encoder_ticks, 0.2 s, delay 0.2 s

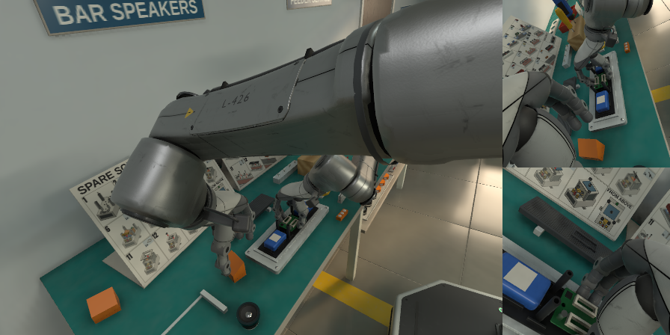R joints 61 -3 -80 77 20 -93 103, 591 197 41, 4 -1 -100, 98 -19 4, 41, tips 14 22 134, 26 78 135, 7 79 135, -11 45 63. L joints 84 89 -96 88 144 -63 -81, 566 486 218, 0 0 -100, -21 98 0, 66, tips 12 -10 134, 26 -92 135, 7 -92 135, -11 -44 71. Torso joints 704. Base. Camera 347 744 565, 48 -73 -49, -86 -49 -11
2746,2016,1137,2922,2271,985,3219,41,14,22,134,26,78,135,7,79,135,-11,45,63,2999,3065,960,3054,3684,1334,1131,66,12,-10,134,26,-92,135,7,-92,135,-11,-44,71,704,0,0,2048

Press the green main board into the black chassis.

2775,2024,1100,2921,2317,1004,3251,26,14,27,133,26,76,135,7,77,134,-11,45,63,2998,3065,959,3054,3684,1336,1130,66,12,-10,134,26,-92,135,7,-92,135,-11,-44,71,706,0,0,2048
